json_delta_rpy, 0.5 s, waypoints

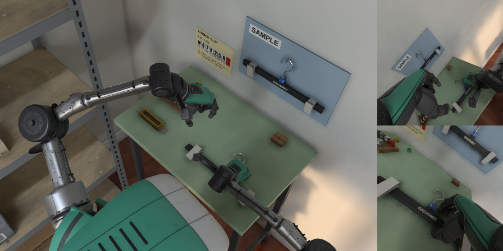R 512 8 21, 6 10 -99, 98 -21 4, 44, tips 15 17 124, 21 76 126, 4 76 126, -13 75 121, -28 77 110. L 479 110 323, 2 1 -100, -82 57 -1, 32, tips 15 -15 124, 15 -79 125, 7 -44 75, -10 -40 66, -21 -39 60. Base. Camera -115 -176 1144, 54 29 -79, 48 -88 0

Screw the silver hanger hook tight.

{"right": {"position": {"x": -2.1, "y": -1.6, "z": 19.9}, "grip": 0.44, "thumb": {"thumb_x": -0.2, "thumb_y": 0.5, "thumb_z": 0.0}, "index": {"index_x": -0.4, "index_y": 0.6, "index_z": -0.4}, "middle": {"middle_x": -0.4, "middle_y": 0.5, "middle_z": -0.1}, "ring": {"ring_x": 0.0, "ring_y": -0.2, "ring_z": -0.1}, "little": {"little_x": 0.0, "little_y": 0.6, "little_z": 0.0}}, "left": {"thumb": {"thumb_x": 0.1, "thumb_y": 0.2, "thumb_z": 0.0}, "index": {"index_x": 0.0, "index_y": -0.2, "index_z": 0.0}, "middle": {"middle_x": 0.0, "middle_y": 0.0, "middle_z": 0.1}, "little": {"little_x": 0.2, "little_y": 0.0, "little_z": 0.1}}, "base": {"forward": 0.1, "left": -0.1, "turn_left": 0.0}}
